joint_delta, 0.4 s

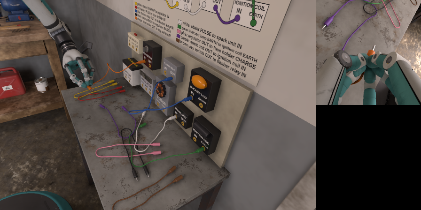R joints -20 41 108 -50 67 -102, 524 -18 128, -4 -77 -64, -93 26 -26, 7, tips 0 -11 146, 8 -3 144, 8 9 146, -4 10 145, -10 -5 146. Torso joints 705. Base. Camera 216 -711 553, 59 55 -59, 71 -70 5

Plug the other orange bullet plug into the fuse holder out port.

R471447547420479451493t500508496i492503495m492490493r504490494l510506494
